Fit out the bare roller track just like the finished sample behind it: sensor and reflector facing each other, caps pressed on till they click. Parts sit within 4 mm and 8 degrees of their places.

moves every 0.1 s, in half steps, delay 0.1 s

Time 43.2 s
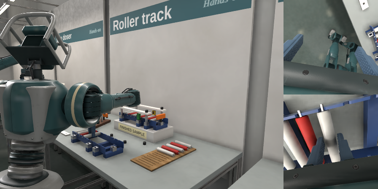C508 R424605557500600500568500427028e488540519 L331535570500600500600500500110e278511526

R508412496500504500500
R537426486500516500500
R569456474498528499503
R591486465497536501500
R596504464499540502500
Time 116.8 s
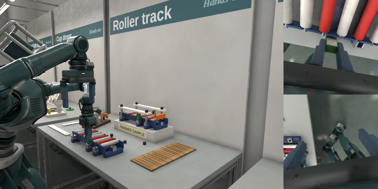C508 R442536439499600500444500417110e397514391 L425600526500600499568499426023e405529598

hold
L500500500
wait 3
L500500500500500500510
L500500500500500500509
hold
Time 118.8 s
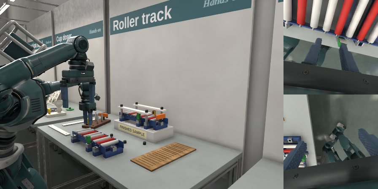C508 R442536439499600500444500417110e397514390 L422581541500600500571500430038e395521612

L468512612502490501500
L468512612501490503500
L466512611501488503500
L466512611502488501500
L468512612502488501500
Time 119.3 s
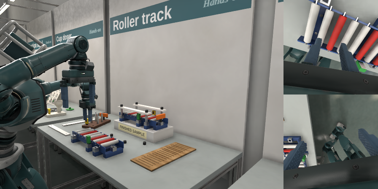C508 R442536439499600500444500417110e397514390 L414584570500600499578500438038e372525633

L468512612502490501500
L469512610500490500500e396518529
L466512611500488500500
L468510612502488501500
L466512611502488501500
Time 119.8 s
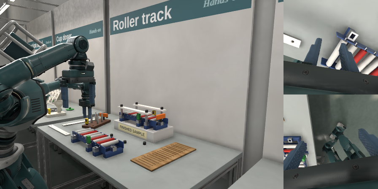C508 R442536439499600500444500417110e397514391 L406587599501600499584499446038e344531643

L466512611502488501500
L466512611502488501500
L466512611502490501500
L468512607500490500500
L469516599500490500500
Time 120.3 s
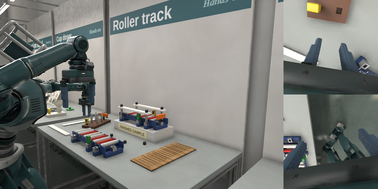C508 R442536439499600500444500417110e397514391 L398590628500600500589500455038e324538643

L480524567502492501500
L490526533
L499518510
hold
hold
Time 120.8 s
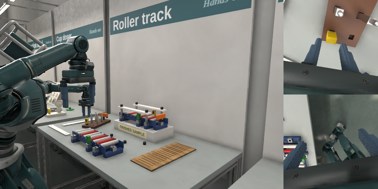C508 R442536439499600500444500417110e397514391 L394595643500600500591500460038e318539642

L501500498
hold
hold
L503518499
L503534499
L502542501
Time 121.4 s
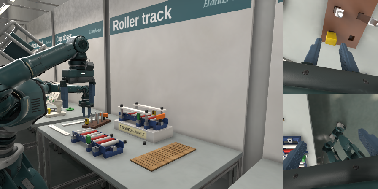C508 R442536439499600500444500417110e397514391 L394598643500600500591500460038e318539642

L502540501
L500526500
L500508500501500498500
L500500500
L500500500500500500462
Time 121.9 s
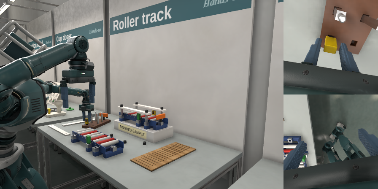C508 R442536439499600500444500417110e397514391 L394604643501600500591499460038e319540642

hold
hold
hold
hold
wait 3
L500482500
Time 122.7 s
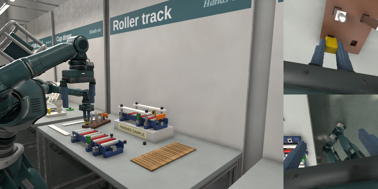C508 R442536439499600500444500417110e397514391 L394604643500600500591500460023e319540642

L501462498
L509434486498502499500
L519422471498504499500
L540438442500508500500
L555466418502510501500
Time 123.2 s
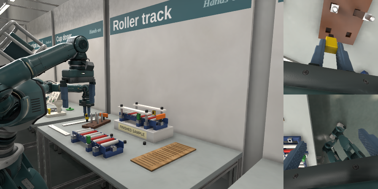C508 R442536439499600500444500417110e397514391 L397590639501600500591499458023e322538643

Re502500501 L564484404499512502500e580474508
L567490403498512499500e589470502
L566490405500512500500e592472497
L563494402500512500500e595474490
L565492402498514499500
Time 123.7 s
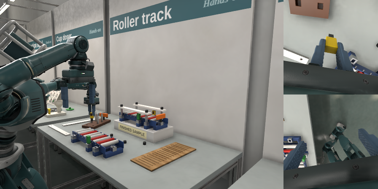C508 R442536439499600500444500417110e397514391 L413587614500600501586500448023e346531643

L564490404498514499500
L565490402498512499500
L565492402500512500500
L565490402500512500500
L565490402501512498500
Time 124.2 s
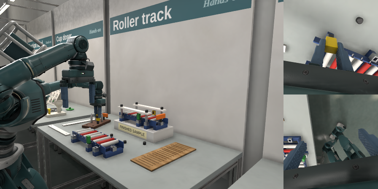C508 R442536439499600500444500417110e397515391 L429584588499600500579501439023e372526633

L565492402499512497500e589482436
L566492405498514499500
L566490405500514500500
L564496406501512498500
L557520418499510497500
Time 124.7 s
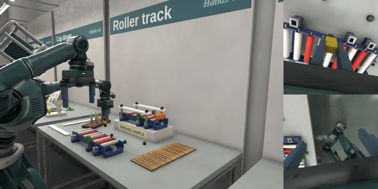C508 R442536439499600500444500417110e397514391 L444582565499600500572501431023e391524618

L544544437499508497500
L524552468
L508544490500502500500
L499526502
hold
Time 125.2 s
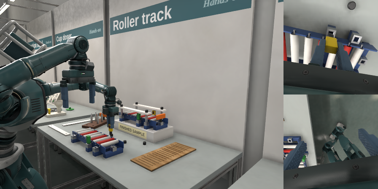C508 R442536439499600500444500417110e397514391 L453591551500600500568500427023e401529605

hold
hold
L500502500
L503506499501500498500
L503510499
L500510500
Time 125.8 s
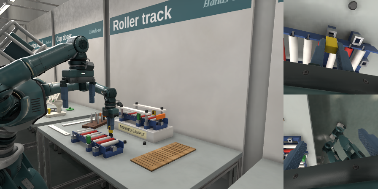C508 R442536439499600500444500417110e397514391 L453593552500600500568500427023e401529605

L500510500498500499500
L500510500
L500510500
L500510500
L500512500
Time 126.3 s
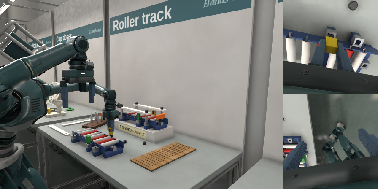C508 R442536439499600500444500417110e397514391 L453596551501600499568499427023e401531606

L500512500
L500510500
L500510500
L500510500
L500510500
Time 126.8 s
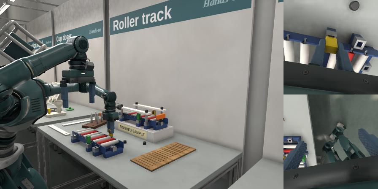C508 R442536439499600500444500417110e397514391 L453598551501600499568499427023e401532606

L500506500
hold
hold
L500504500500500500510
L500504500500500500509
hold
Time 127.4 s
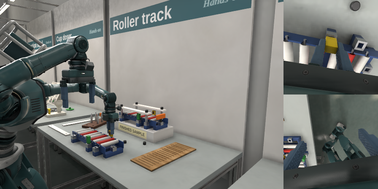C508 R442536439499600500444500417110e397514391 L453600551501600499568499427027e401533606

hold
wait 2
L500480500
L500458500
L502428501
L497412509
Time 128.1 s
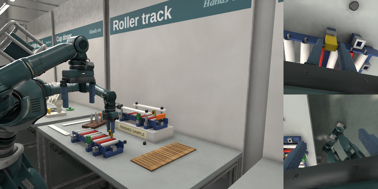C508 R442536439499600500444500417110e397514391 L453594551501600499568499427032e401529606

L483422541499494502500e472456530
L469448574499490502496
L460478598500488500500
L458494604502488501500
L456504605502488501500
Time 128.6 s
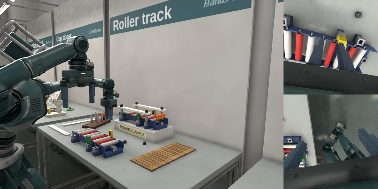C508 R442536439499600500444500417110e397514391 L447580567501600499573499431028e389524620

L456504605499488502500
L455506607499488502500
L456506605502488501500e425506550
L456506605502488501500
L456504603500486500500
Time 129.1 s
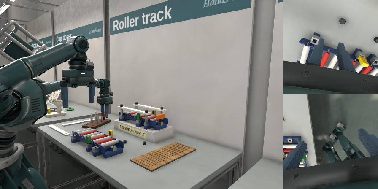C508 R442536439499600500444500417110e397514391 L436581595501600500580499440028e369526635

L456506605499486502500
L456504605502488501500
L456504605502488501500
L454504605500488500500
L453506606500488500500
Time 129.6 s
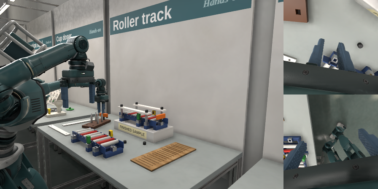C508 R442536439499600500444500417110e397514390 L425582623501600500586499449028e350531642

L454506605502488501500
L457508601501488503500e456508505
L460510594501488503500e461504503
L473518563500492500500
L487524529
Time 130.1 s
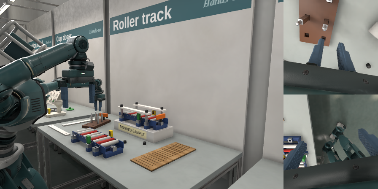C508 R442536439499600500444500417110e397514390 L414584649500600500591500459028e338533644

L497520509
hold
hold
hold
L501514498502498501500
L503532499
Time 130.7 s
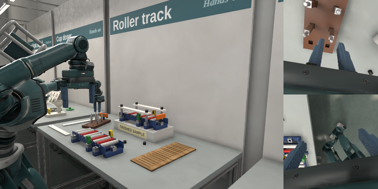C508 R442536439499600500444500417110e397514390 L414588651500600500591500459028e338534644

L503556499
L502568501
L500562500
L500544500501500498500
L500524500
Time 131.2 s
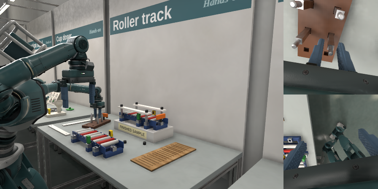C508 R442536439499600500444500417110e397514390 L414601651500600500592500460028e339536644

hold
hold
L500498500500500500472
hold
hold
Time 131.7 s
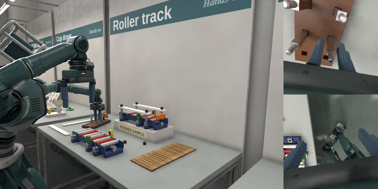C508 R442536439499600500444500417110e397514390 L414604651501600501592500460028e339537644

hold
hold
hold
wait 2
L500484500
L500464500
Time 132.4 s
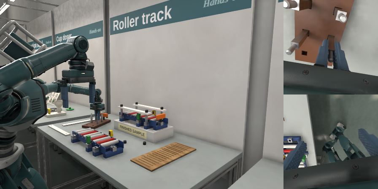C508 R442536439499600500444500417110e397514390 L414604651501600501592500460011e339537644

L501434498
L501412490
L509416458498504499500
L515438423497506501500e511482498
L521464399499508502500e527480497
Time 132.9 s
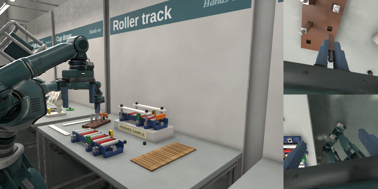C508 R442536439499600500444500417110e397514391 L415586645501600500591499458011e339534644

L522480391500510500500e531484496
L521490389500510500500e538486495
L521490389500510500500e548484492
L523490387497510501500
L523490387498510499500
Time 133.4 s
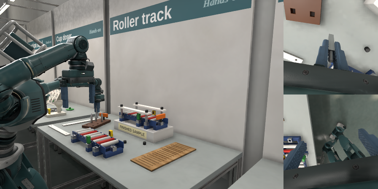C508 R442536439499600500444500417110e397514391 L419581620500600501588500452011e347530642

L521492389498510499500
L521490389498510499500
L521490389500510500500e575476468
L522490387500510500500e577474462
L523490387498508499500e581476453
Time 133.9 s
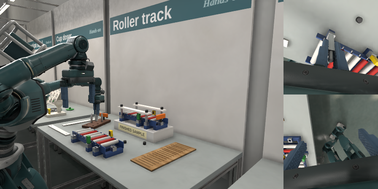C508 R442536439499600500444500417110e397514391 L424579590500600501583500444011e365525637

L523490387497508501500e581480446
L523490389498510499500e576480442
L521490389498510499500
L521490389500510500500
L521490389500510500500
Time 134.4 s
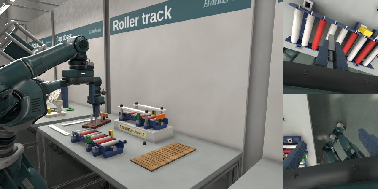C508 R442536439499600500444500417110e397514391 L430576561500600500578500437011e385520622

L523490389498510499500
L523492389498510499500
L523490389498510499500e551488406
L523494389501510498500
L521508393501508498500
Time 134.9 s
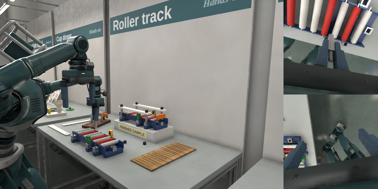C508 R442536439499600500444500417110e397514391 L436574529499600500571500430011e404517594

L518530402498508499500
L513564439
L506588477
L501580498
L499552502
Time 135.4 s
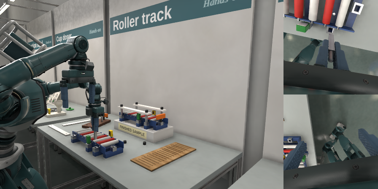C508 R442536439499600500444500417110e397514391 L439585512500600500568500427011e409523581

L500524500
L500510500
hold
hold
hold
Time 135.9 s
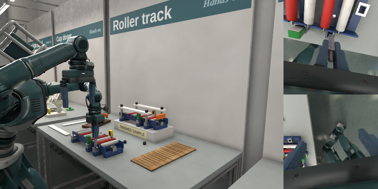C508 R442536439499600500444500417110e397514391 L439592512500600499568500427011e410527582

L499502502
L499506502502502501500
L499510502
L499510502
L499512502
L500512500
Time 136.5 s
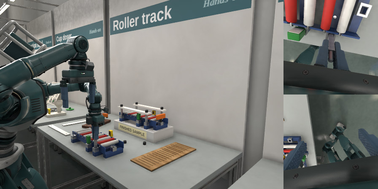C508 R442536439499600500444500417110e397514391 L438595513500600500568500426011e410528582

L500510500
L500512500
L500512500
L500512500501500498500
L500510500
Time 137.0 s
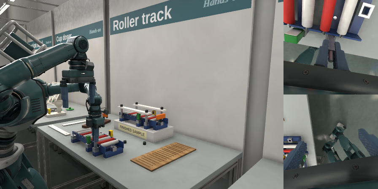C508 R442536439499600500444500417110e397514391 L438597512500600500568500426011e410529581

L500510500
L499510502
L500508500
L500504500
hold
hold
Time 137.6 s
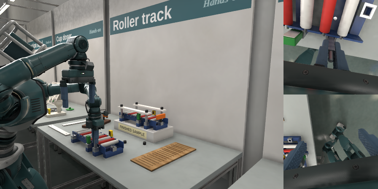C508 R442536439499600500444500417110e397514391 L438599512500600500568500426011e410530581

L500500500
hold
hold
hold
L500500500500500500510
L500500500500500500509
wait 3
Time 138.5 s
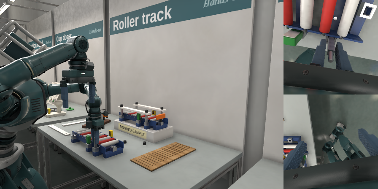C508 R442536439499600500444500417110e397514391 L438599512500600500568500426020e410530581

hold
L500484500
L500462500
L501430503
L500408506
L495398526499498502500
